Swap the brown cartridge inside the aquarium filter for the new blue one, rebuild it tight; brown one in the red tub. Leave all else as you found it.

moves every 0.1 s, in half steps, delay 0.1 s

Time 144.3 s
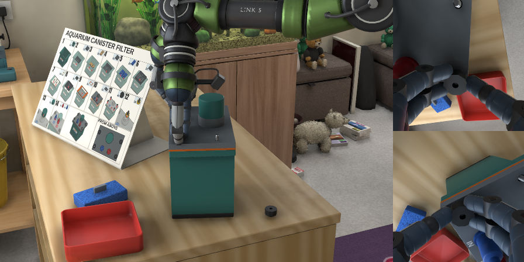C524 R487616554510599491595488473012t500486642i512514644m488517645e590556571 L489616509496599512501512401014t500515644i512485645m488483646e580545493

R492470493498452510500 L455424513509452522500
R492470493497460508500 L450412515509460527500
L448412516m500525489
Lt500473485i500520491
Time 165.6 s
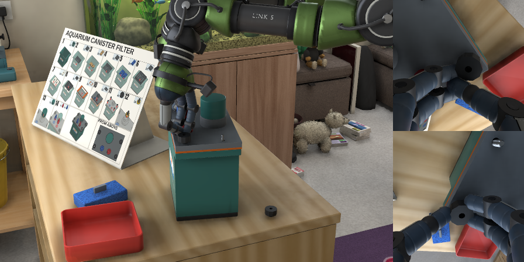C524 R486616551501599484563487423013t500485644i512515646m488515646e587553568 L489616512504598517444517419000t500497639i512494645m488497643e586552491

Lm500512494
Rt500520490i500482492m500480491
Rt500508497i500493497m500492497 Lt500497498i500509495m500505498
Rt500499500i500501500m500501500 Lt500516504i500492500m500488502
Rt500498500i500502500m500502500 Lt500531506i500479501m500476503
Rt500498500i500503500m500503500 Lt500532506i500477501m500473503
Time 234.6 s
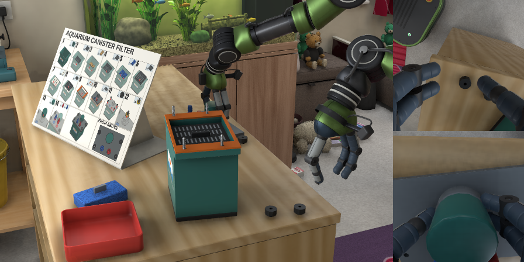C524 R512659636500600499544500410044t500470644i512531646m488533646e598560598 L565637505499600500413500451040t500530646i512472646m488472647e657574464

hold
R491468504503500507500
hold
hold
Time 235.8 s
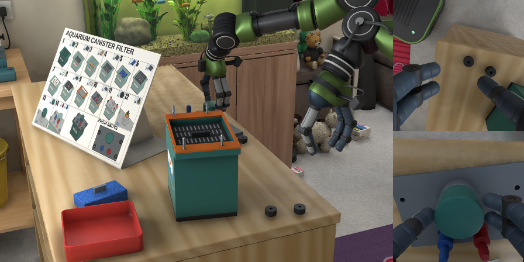C524 R512646636500600500545500411057t500463645i512537646m488538647e605564595 L562622514499600500409499458040t500530646i512472646m488472647e651575468

R543406446500490500500t500490500 L484410554500512500500
R556404433500486500500t500497500 L483412557500512500500
R568404425500484500500t500501501 L485410556500514500500
R571402421500484500500 L488410557500514500500
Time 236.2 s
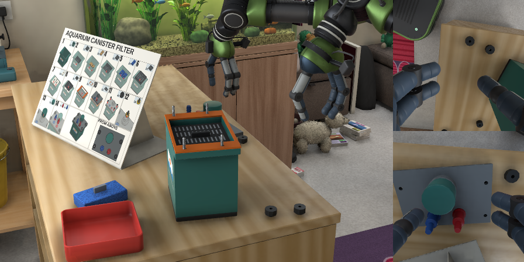C524 R519630627499600500550501414072t500454645i512543646m488544647e617570590 L559607523499600500407499464040t500530646i512472646m488472647e643575474

R572398419499484498500 L488408557500514500500
R571394417499484498500 L486410558500512500500
R569394418497484499500 L485414556499512498500
R568394421497486499500 L486416553499512498500
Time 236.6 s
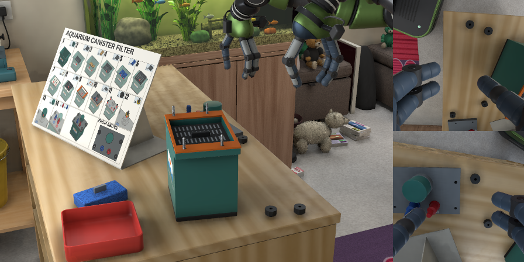C524 R529613614499600501557501418071t500455646i512543646m488544647e629573586 L556593532499600500404499471040t500530646i512472646m488472647e635574483

R568402425499486498500 L488422548500510500500
R565408429499486498500 L490430545500510500500
R561418433499488498500 L490440540500508500500
R555426438499488498500 L492446535500508500500
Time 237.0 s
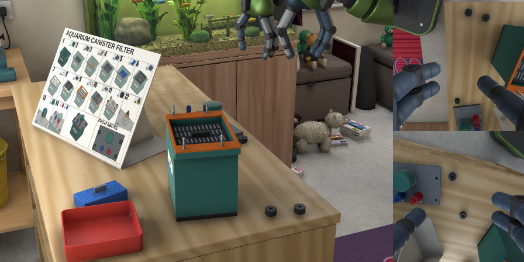C524 R539598603499600500563501423071t500455646i512543646m488544647e636574583 L554581540500600500403499476040t500530646i512472646m488472647e627571491

R546440447499490498500 L494456529500506500500
R535454457499492498500 L495464522500506500500
R524472471 L498478514
hold
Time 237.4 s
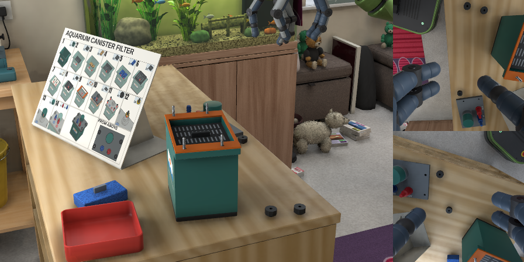C524 R545589596499600500567501426071t500455646i512543646m488544647e638575583 L552574544500600500402500479040t500530646i512472646m488472647e623569497

L504498503
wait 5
R503502496 L503500496
hold
R505502496
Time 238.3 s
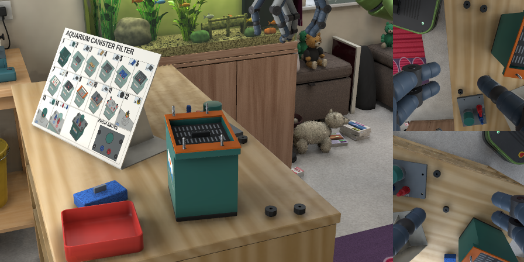C524 R545588595500600500567500426071t500455646i512543646m488544647e638575583 L552574544500600500402500480040t500530646i512472646m488472647e623569497

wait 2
R504502498
hold
B500502499
B500510495
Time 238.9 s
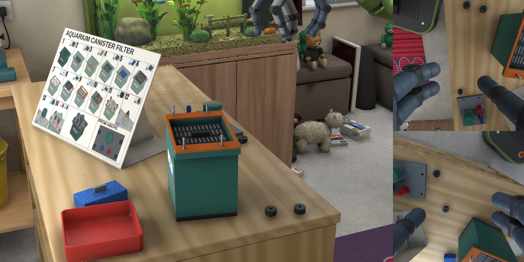C524 R545588595500600500567500426071t500455646i512543646m488544647e638575582 L552574544500600500402500480040t500530646i512472646m488472647e623569497

B500521490
B500532485
L505502487 B501541480
B501551475
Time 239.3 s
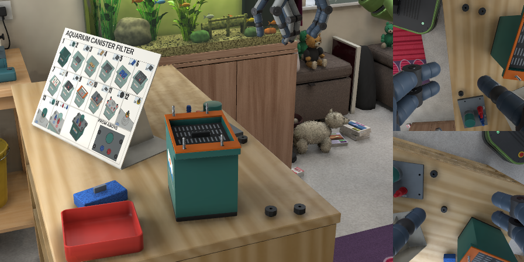C524 R547589592500600499565500424071t500455646i512543646m488544647e640575576 L552574541500600499402500482040t500530646i512472646m488472647e622569490

B502559472
B502564469
B502567467
B502569465
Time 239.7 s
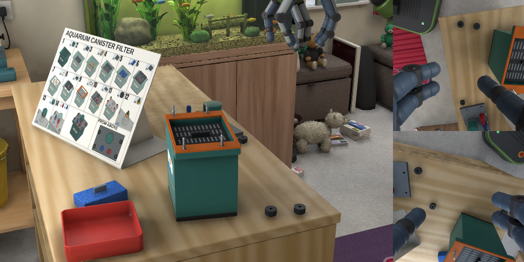C524 R551588574499600500558500419071t500455646i512543646m488544647e643575548 L552574523500600500400500491040t500530646i512472646m488472647e617569465

B503570466
L503500501 B502569467
B502566468
B501560470
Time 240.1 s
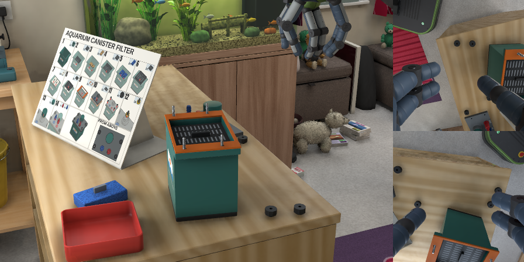C524 R556587556499600501551501414071t500455646i512543646m488544647e642575529 L553573505499600501400499499040t500530646i512472646m488472647e610569449

B502552474
B501543479
B501533483
B500523488
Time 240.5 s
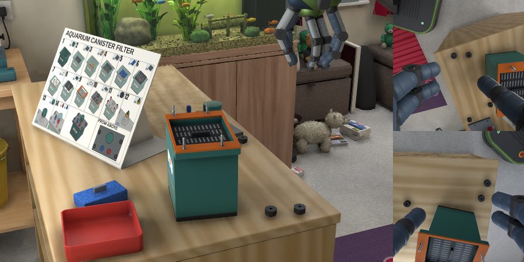C524 R555589544500600500544500410071t500455646i512543646m488544647e640574506 L548574493500600500400500508040t500530646i512472646m488472647e602568430

B500513494
B501506498
B507507496
B515515490
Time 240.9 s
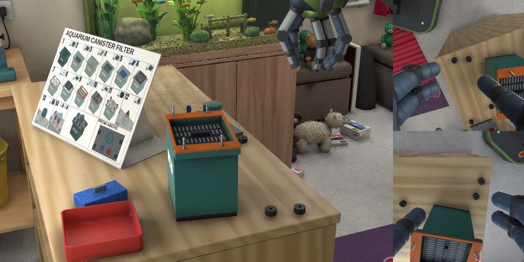C524 R557588540499600500542501409071t500455646i512543646m488544647e639574503 L548574489499600500400499509040t500530646i512472646m488472647e599568427

B523524485
B530531481
B537537477
B542542473
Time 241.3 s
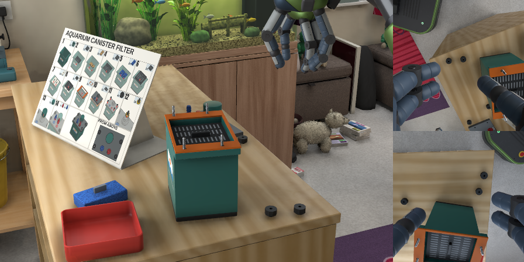C524 R548589538499600500538500407071t500455646i512543646m488544647e626574496 L537574488499600500401500514040t500530646i512472646m488472647e583568421

B544545470
B547547468
B550550467
B552551468
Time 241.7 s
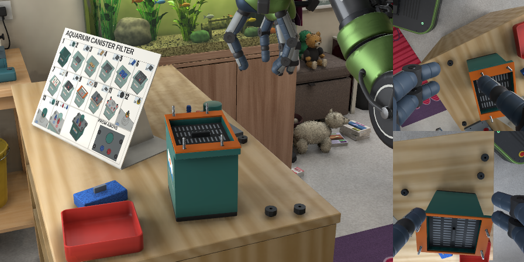C524 R535588535499600500530500405071t500455646i512543646m488544647e605574486 L520574486499600500403499522040t500530646i512472646m488472647e557568415

B551550468
B548547469
B543544471
B538539475
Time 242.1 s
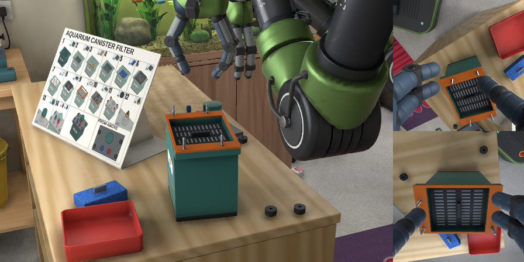C524 R515589532500600500521500402071t500455646i512543646m488544647e585574478 L496575485500600500405500531040t500530646i512472646m488472647e530568411

B532533478
B526527483
B519520487
B512513492
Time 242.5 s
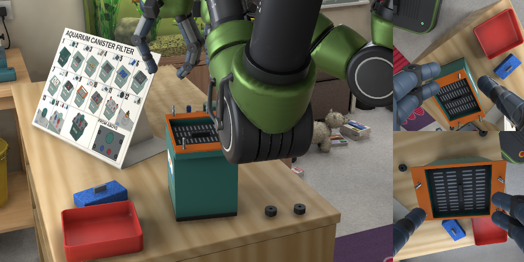C524 R506589532500600500515500401071t500455646i512543646m488544647e572574473 L484574486500600500407500537040t500530646i512472646m488472647e514568410

hold
hold
hold
hold
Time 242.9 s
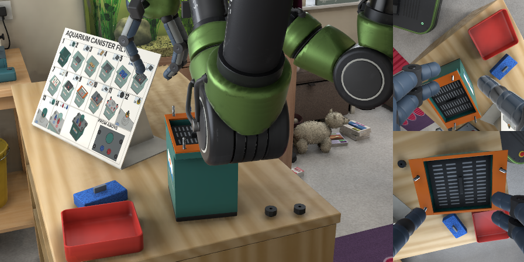C524 R504589532500600500514500401071t500455646i512543646m488544647e571574473 L482574486500600500407500538040t500530646i512472646m488472647e513568410

hold
hold
hold
hold
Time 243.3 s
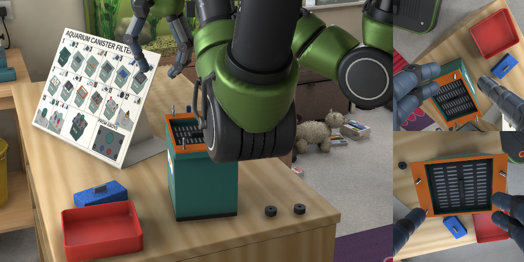C524 R504589532500600500514500401071t500455646i512543646m488544647e571574473 L482574486500600500407500538040t500530646i512472646m488472647e512568410

hold
hold
hold
hold
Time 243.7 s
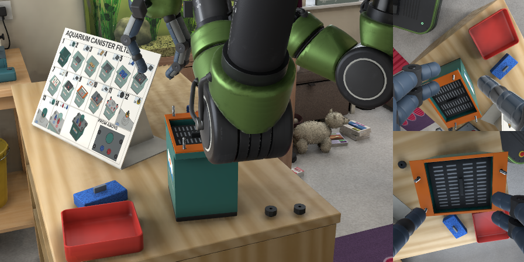C524 R505589532499600500514500401071t500455646i512543646m488544647e571574473 L482574486499600500407500538040t500530646i512472646m488472647e512568410

hold
hold
R501504497e498506501 L501504497e500506500
R503518496e498520501 L503518496e500520500
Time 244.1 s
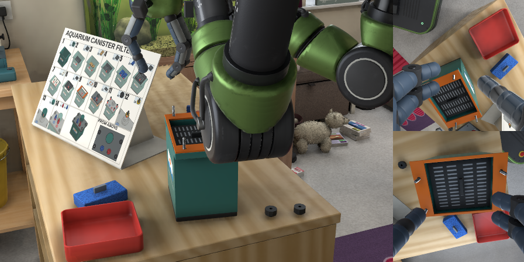C524 R504589532500600500514500401071t500455646i512543646m488544647e571574473 L482574486500600500407500538040t500530646i512472646m488472647e512568410

R503536496e500538500 L503538496e500538500
R501554497e502550499 L503556496e501552497
R501564497e502556499 L501566497e500558496
R499566498e502558499 L499566498e500558496
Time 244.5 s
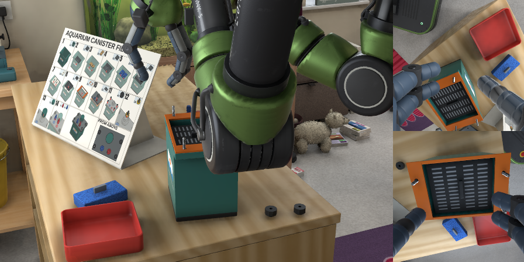C524 R505595532499600500514500401071t500455646i512543646m488544647e571581473 L482580486499600500407500538040t500530646i512472646m488472647e513575409

R501562497e502558499 L499562498e499558498
R501556497e500558500 L501556497e500556500
R501546497e496556502 L503546496e498554505
R501530497e493546503 L503530496e497544508
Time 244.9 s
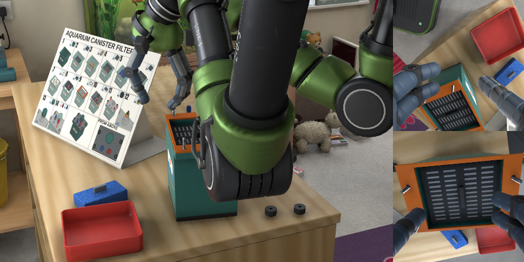C524 R504605532500600500514500401071t500455646i512543646m488544647e572590472 L482591486500600500407500538040t500530646i512472646m488472647e513584409

L501514497
R501504497
hold
hold
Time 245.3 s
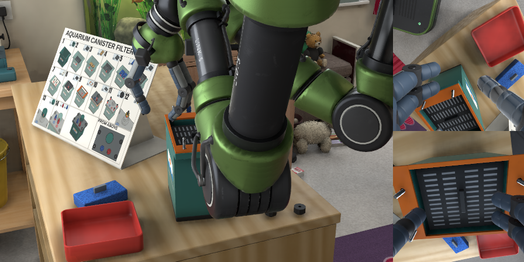C524 R504608532499600500514500401071t500455646i512543646m488544647e571594473 L482593486500600500407500537040t500530646i512472646m488472647e512587410

Rt500506500i500494501m500494500
Rt500512500i500488501m500488500
Rt500512500i500488500m500488500
Rt500512500i500488500m500488500
Rt500512500i500488500m500488500
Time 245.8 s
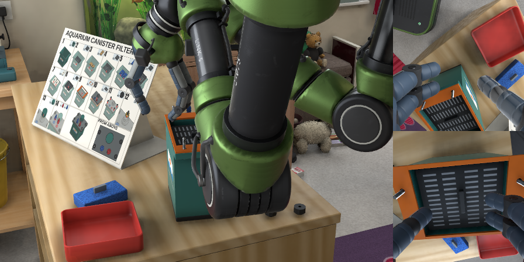C524 R505608532499600500514500401050t500466646i512533647m488534647e571593473 L482593486500600500407500538040t500530646i512472646m488472647e512587410

Rt500513500i500488500m500488500
Rt500511500i500488500m500488500
Rt500508497i500494498m500494498
Rt500502500i500499500m500499500
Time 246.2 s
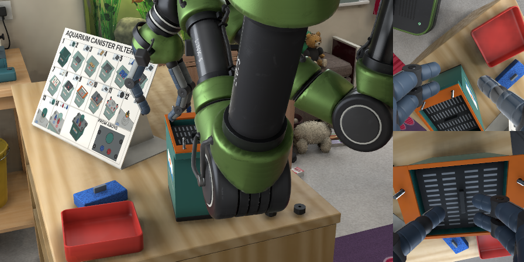C524 R504608532499600500514500401023t500480646i512520647m488520647e571594473 L482594486500600500407500538040t500530646i512472646m488472647e512587410

Rt500506498i500495499m500496499
Rt500519492i500485495m500485495
Rt500499501i500500501m500500501
R498504496t500495502i500502501m500501501
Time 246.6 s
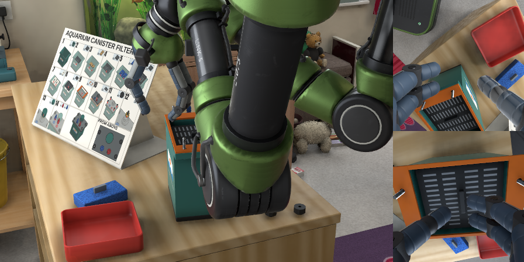C524 R504608532499600500514500401003t500491641i512511644m488512644e571594473 L482594486500600500407500538040t500530646i512472646m488472647e512587410

R490516494m500506503
R480534490
R476550487
R479558488
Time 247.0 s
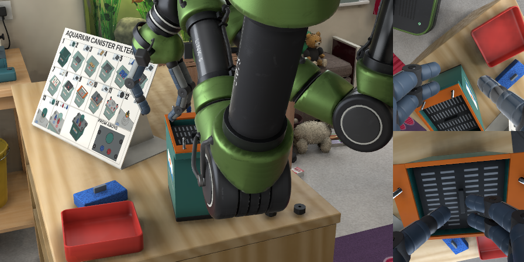C524 R503611531500600500514500401017t500482645i512516646m488517647e571594472 L482594486499600500407500538040t500530646i512472646m488472647e512587410

R489558490
R495552494
R500544496
R501532497
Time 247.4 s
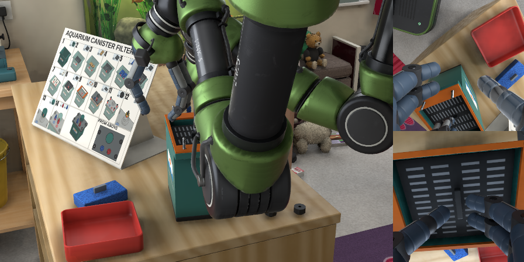C524 R500620530500600500514500401017t500482645i512516646m488517647e573594471 L482594486500600500407500538040t500530646i512472646m488472647e512587410

R501520497
hold
hold
hold
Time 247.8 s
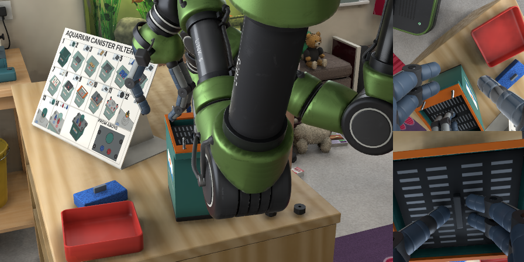C524 R500623530499600500514500401017t500482645i512516646m488517646e574594471 L482593486499600500407500538040t500530646i512472646m488472647e512587410

Rt500504500i500496500m500495500
hold
hold
Rt500504500i500496500m500495500
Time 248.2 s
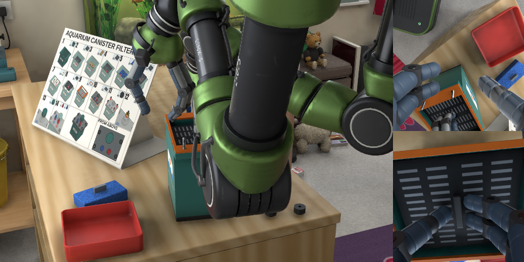C524 R500623530499600500514500401011t500485645i512513646m488513646e574594471 L482594486500600500407500538040t500530646i512472646m488472647e512587410

R503500496t500504500i500496500m500496500
R503490496i500496500m500496500
R503482496t500504500i500496500m500501500
R501472497t500501500i500499500m500499500
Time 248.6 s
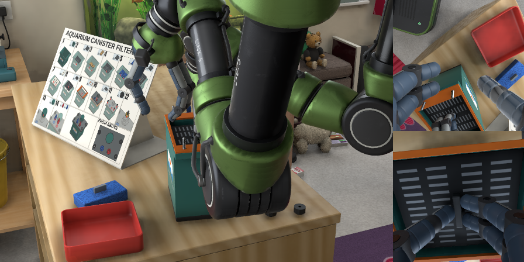C524 R500623530499600500514500401006t500488646i512510647m488510647e574594471 L482594486500600500407500538040t500530646i512472646m488472647e512587410

R503468496t500510496i500493497m500492497
R505472493t500517491i500486493m500484493
R507478492t500521488i500483491m500482491
hold
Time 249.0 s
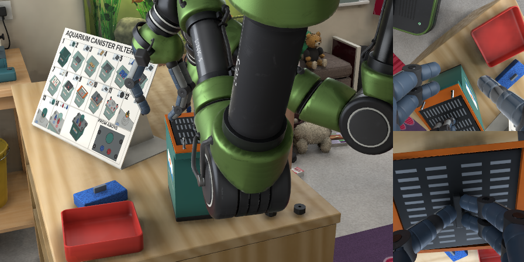C524 R501619530499600500514500401003t500490645i512510646m488509646e573594471 L482594486500600500407500538040t500530646i512472646m488472647e512587410

R503490496t500520489i500482491m500482491
R497494504i500482492
R491494509t500519490
hold
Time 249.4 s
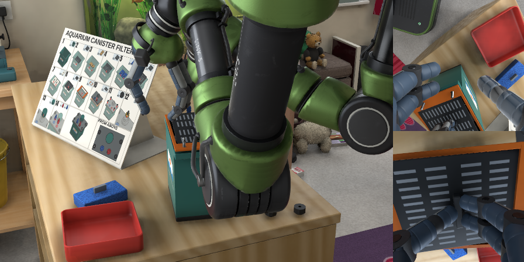C524 R501618530500600500514500401002t500490644i512509646m488509646e572594471 L482594486500600500407500538040t500530646i512472646m488472647e512587410

hold
R501496497
R505496493
hold
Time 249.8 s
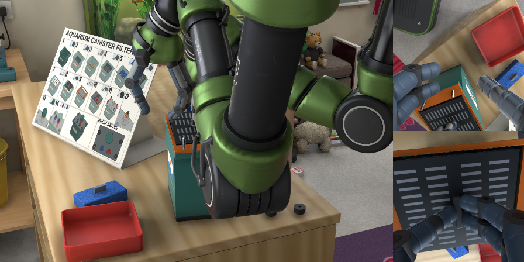C524 R500617531500600500514500401002t500490644i512509646m488509646e572594472 L482594486500600500407500538040t500530646i512472646m488472647e512587410

hold
R503496496
hold
hold
hold
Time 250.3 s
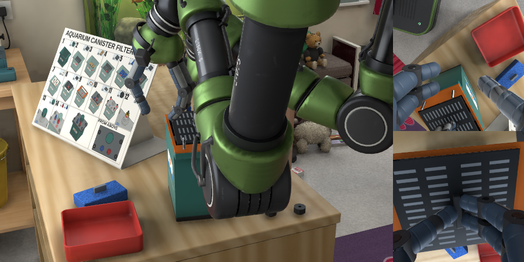C524 R501617530500600500514500401002t500490644i512509646m488509646e572594472 L482594486500600500407500538040t500530646i512472646m488472647e512587410

hold
hold
R499496498
hold
R499496498
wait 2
R506480499
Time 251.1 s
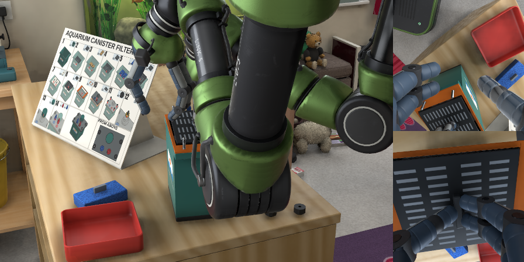C524 R500617530500600500514500401002t500490644i512509646m488509646e572594472 L482594486500600500407500538040t500530646i512472646m488472647e512587410

R515464499
R535456503
R556458506
R583464511t500518491i500481491
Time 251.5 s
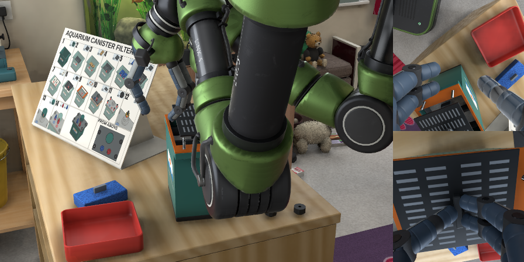C524 R504611531499600500514500401002t500490644i512509646m488509646e573594472 L482594486500600500407500538040t500530646i512472646m488472647e512587410

R603470515
R616484515
R620500518
R612520520
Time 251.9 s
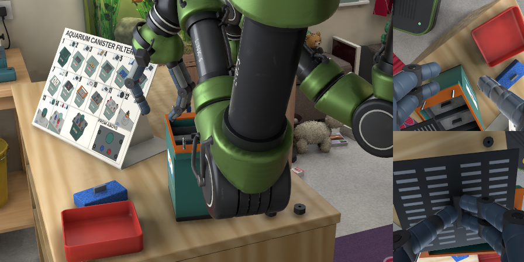C524 R519608533499600500514500401002t500490644i512509646m488509646e578594469 L482594486500600500407500538040t500530646i512472646m488472647e512587410

R599538521
R582562523
R569582524502502499500
R554604525502506499500
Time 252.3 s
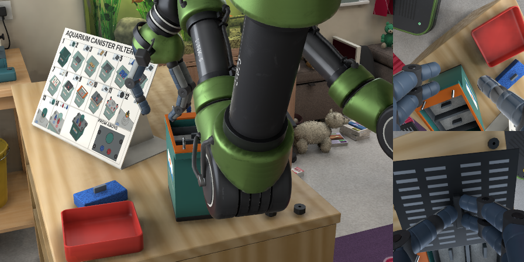C524 R536616538499600500514500401002t500490644i512509646m488509646e588594458 L482594486500600500407500538040t500530646i512472646m488472647e512587410

R540620523502508499500
R525634519500508500500
R513638518500508500500
R507630514502508499500
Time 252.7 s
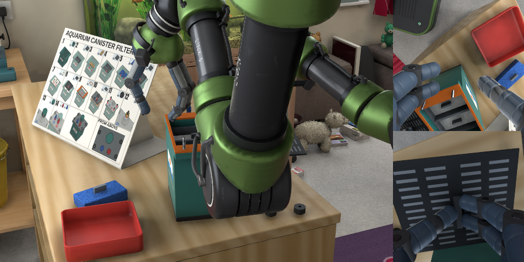C524 R541637542500600499510499401002t500490644i512509646m488509646e590593453 L482594486499600500407500538040t500530646i512472646m488472647e512587410

R501616511503508501500
R501598506
R501582502
R502564499
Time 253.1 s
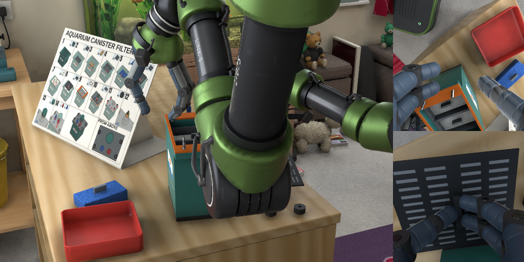C524 R541652543499600500507500400002t500490644i512509646m488509646e590593453 L482594486500600500407500538040t500530646i512472646m488472647e512587410

R501550497
R501530497
hold
hold
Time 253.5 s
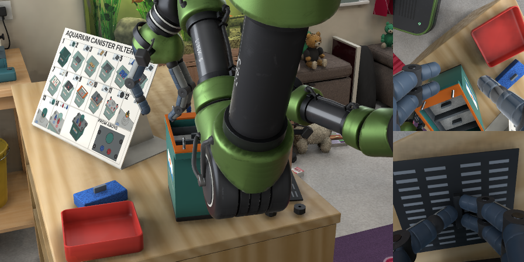C524 R541661544499600500507500400002t500490644i512509646m488509646e589593454 L482594486499600500407500538040t500530646i512472646m488472647e512587410

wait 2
R501504497
R501508497
R501510497
R501508497
